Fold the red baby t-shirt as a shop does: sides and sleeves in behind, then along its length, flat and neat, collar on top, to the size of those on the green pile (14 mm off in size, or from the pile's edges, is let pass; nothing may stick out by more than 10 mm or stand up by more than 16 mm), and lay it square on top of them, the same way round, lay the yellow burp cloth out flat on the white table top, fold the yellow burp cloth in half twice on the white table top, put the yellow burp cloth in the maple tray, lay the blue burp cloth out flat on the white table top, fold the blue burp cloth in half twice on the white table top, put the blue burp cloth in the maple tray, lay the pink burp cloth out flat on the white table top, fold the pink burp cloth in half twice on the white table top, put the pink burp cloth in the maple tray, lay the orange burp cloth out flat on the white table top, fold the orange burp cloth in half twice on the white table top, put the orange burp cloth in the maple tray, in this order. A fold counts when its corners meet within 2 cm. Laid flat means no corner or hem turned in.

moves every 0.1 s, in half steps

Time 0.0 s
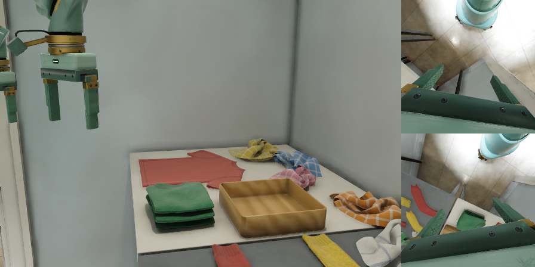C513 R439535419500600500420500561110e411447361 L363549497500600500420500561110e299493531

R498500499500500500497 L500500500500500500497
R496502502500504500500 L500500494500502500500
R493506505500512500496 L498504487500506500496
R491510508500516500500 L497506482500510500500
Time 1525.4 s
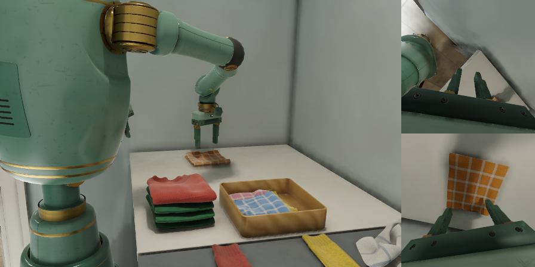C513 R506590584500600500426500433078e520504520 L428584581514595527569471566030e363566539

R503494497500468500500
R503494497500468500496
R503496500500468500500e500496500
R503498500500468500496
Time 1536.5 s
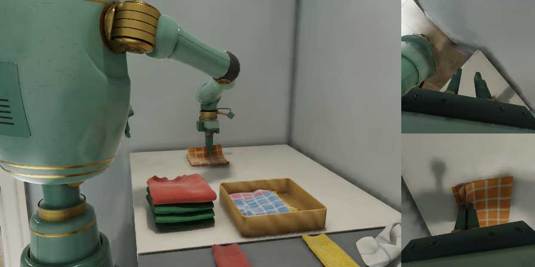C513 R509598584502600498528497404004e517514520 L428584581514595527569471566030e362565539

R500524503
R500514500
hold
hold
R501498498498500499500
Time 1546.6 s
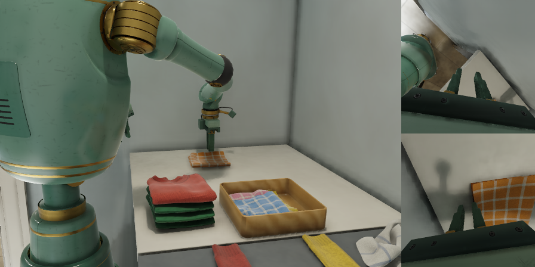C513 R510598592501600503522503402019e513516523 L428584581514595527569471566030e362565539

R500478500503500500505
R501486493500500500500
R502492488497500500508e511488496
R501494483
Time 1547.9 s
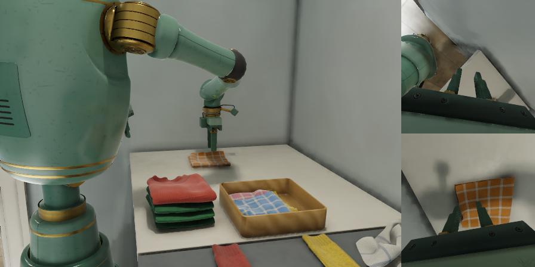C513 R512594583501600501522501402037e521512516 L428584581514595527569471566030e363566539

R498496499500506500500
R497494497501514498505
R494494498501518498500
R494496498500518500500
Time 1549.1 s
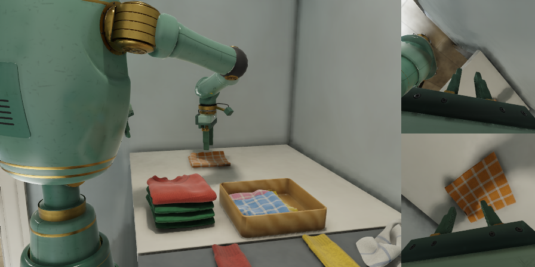C513 R508592581503600501473501404063e522510516 L428584581514595527569471566030e363566539

R493498496501530498500
R493496496501530498505
R493498496502530501500e500490503
R491500498502532501505
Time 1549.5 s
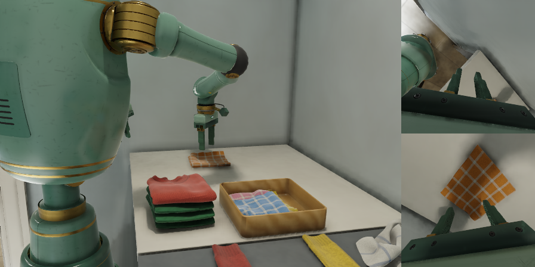C513 R506592581503600501451502413073e523509516 L428584581514595527569471566030e362565539

R490500497500532500500
R490500497500530500504
R490500497501532498500
R491502495501532498505
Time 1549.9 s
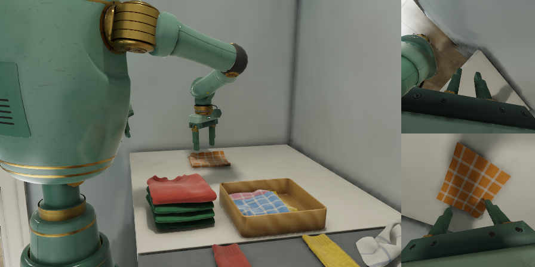C513 R504592580504600501433503426077e522508516 L428584581514595527569471566030e362565539

R491504495501530498500
R490506497503530500504
R488506498502530501500
R488506495500530500505
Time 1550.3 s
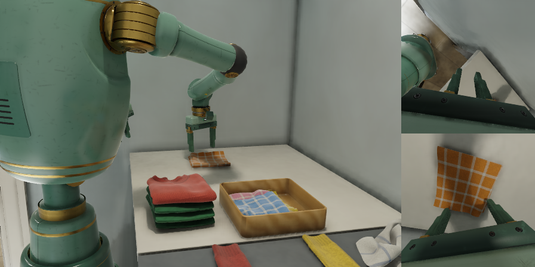C513 R502593579504600501416504446091e522509517 L428584581514595527569471566030e362565539

R488508495501530498500
R491508495501530498504
R493508496500530500500
R491508498502530501500
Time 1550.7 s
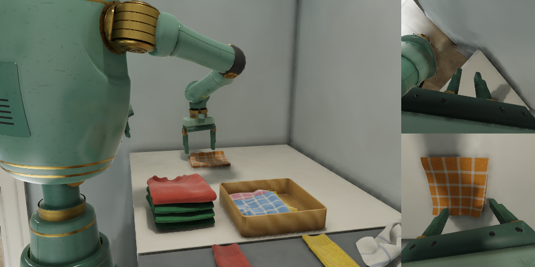C513 R500595579505600500406505468095e521509517 L428584581514595527569471566030e362565539

R493508499503530500500
R496508499501528498506
R497508497501520498500
R498508499500514500500
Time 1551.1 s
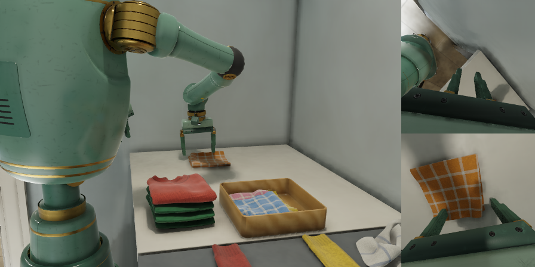C513 R499597578506600501401506485101e520510518 L428584581514595527569471566030e362565539

R500508500
R500508500
R500506500
R500506500
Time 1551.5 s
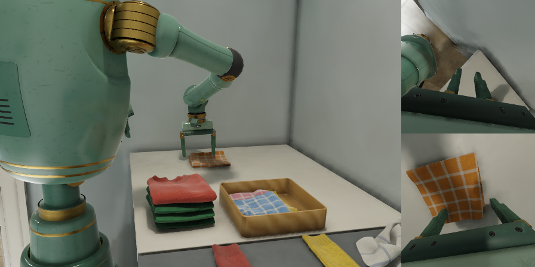C513 R499599578505600500401505487101e520511518 L428584581514595527569471566030e362565539

R500508500
R500508500
R500506500
R500506500
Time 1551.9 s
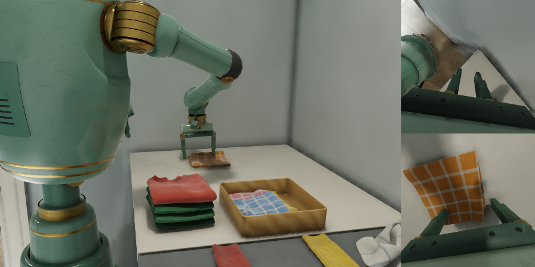C513 R499601579506600500401506487101e519512518 L428584581514595527569471566030e362565539

R498506499
R498506499
hold
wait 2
R500498500
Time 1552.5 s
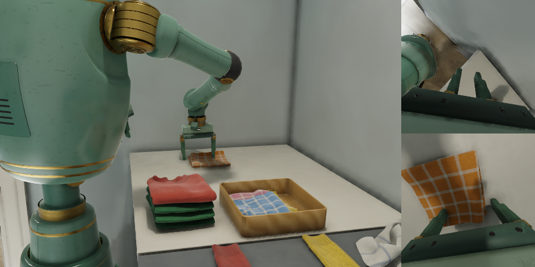C513 R499602579506600500401506487101e518513519 L428584581514595527569471566030e362565539

R500498500500500500496
R502498501
R504500501500500500496
R504500498500500500496
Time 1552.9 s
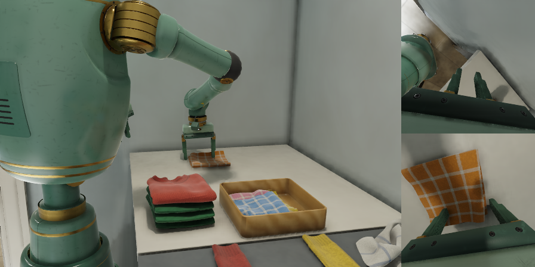C513 R500602579506600500401506487095e518513519 L428584581514595527569471566030e362565539

R504500498500500500496
R504500501501500498496
hold
R501498498500500500500
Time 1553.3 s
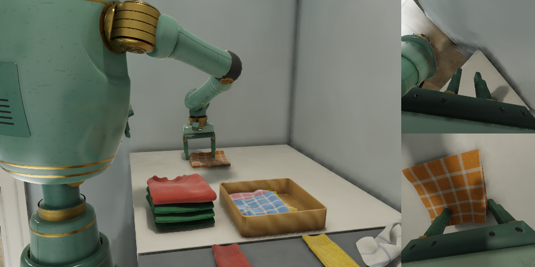C513 R500602579506600501401506487089e519513518 L428584581514595527569471566030e362565539

hold
R500500500
hold
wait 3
R497500500500500500497
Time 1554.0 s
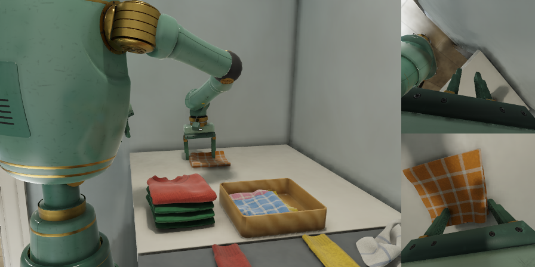C513 R501602579506600501401506487089e519513518 L428584581514595527569471566030e362565539

R496500499
R496498499500500500496
R497498497
R496500499500500500497e500494503
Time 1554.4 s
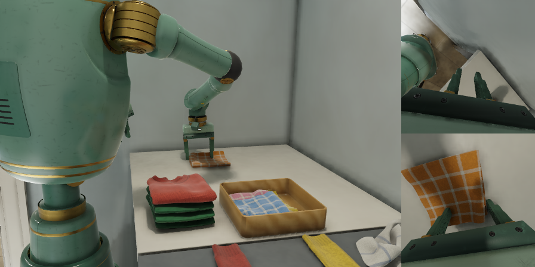C513 R500602579506600500401506487082e519513518 L428584581514595527569471566030e362565539

R496500499
R496498499500500500497
hold
hold
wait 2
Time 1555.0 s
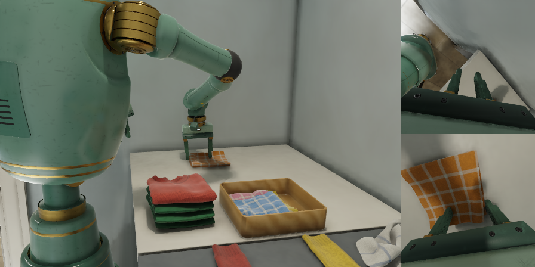C513 R499602579506600501401506487076e519513519 L428584581514595527569471566030e363565539

R501498498500500500504
R504498498500500500510
R506498500
R506500500
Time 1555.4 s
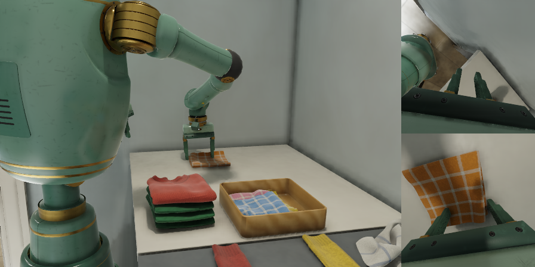C513 R500602578506600501401506487086e519513519 L428584581514595527569471566030e363565539

R506500500
R504500501500500500507
R504500501
R500500500500500503500
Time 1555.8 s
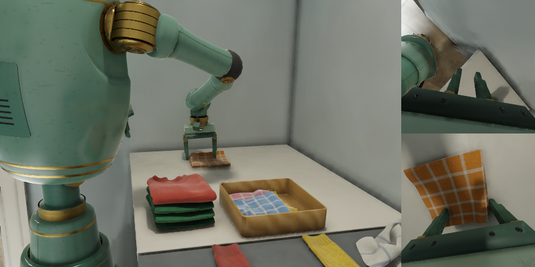C513 R501602579505600500401505487093e519513518 L428584581514595527569471566030e363565539

R500502500
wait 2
R500502500500500500500
hold
R498502499500500500496
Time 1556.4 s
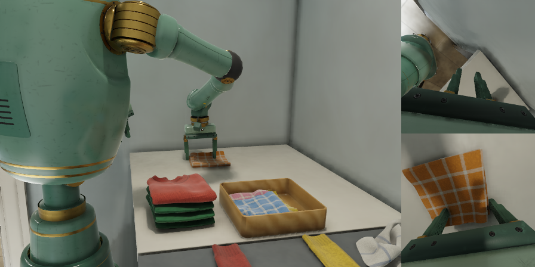C513 R501603579504600500401504487092e519513518 L428584581514595527569471566030e363565539

hold
R498502499500500500497
R497502497
R496500499500500500497
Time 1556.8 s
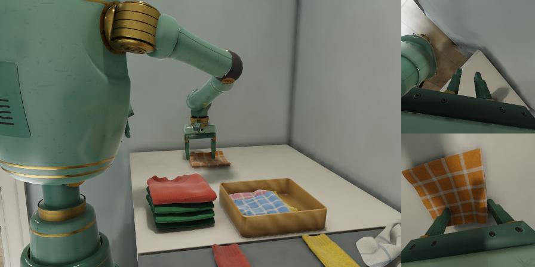C513 R501603579504600501401504487086e519513518 L428584581514595527569471566030e362565539

R496500499
R494500498500500500497
R494500498
hold
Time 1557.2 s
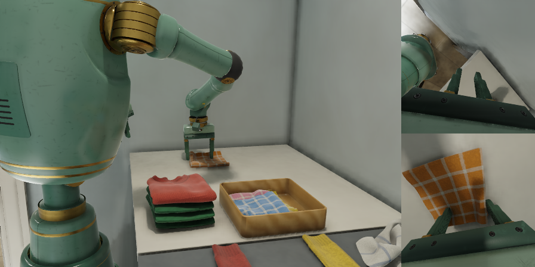C513 R500603578504600501401504487080e519513518 L428584581514595527569471566030e363565539

R497500500
hold
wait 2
R501500498500500500505
R503502500
